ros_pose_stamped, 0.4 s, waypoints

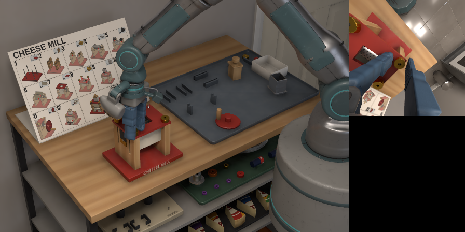R 379 444 154, -5 9 -99, -50 86 11, 34. Base. Camera -759 1073 1165, 67 -46 -59, -56 -83 1
pose: {position: {x: 0.3795, y: 0.4441, z: 0.1535}, orientation: {x: 0.259, y: -0.964, z: -0.052, w: 0.012}}
gripper: {position: 0.0340}
base: {forward: 0.0000, left: 0.0000, turn_left: 0.000}

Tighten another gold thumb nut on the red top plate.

pose: {position: {x: 0.3719, y: 0.4361, z: 0.1543}, orientation: {x: 0.549, y: -0.834, z: -0.046, w: 0.027}}
base: {forward: 0.0000, left: -0.0002, turn_left: 0.000}
